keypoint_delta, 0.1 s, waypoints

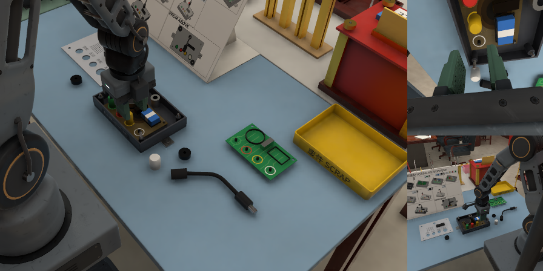R -124 700 690, 0 100 0, 76 0 65, 32. Base. Camera 787, 3 75 66, 100 -4 0

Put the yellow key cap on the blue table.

R489512518488500493510500512 B500500500
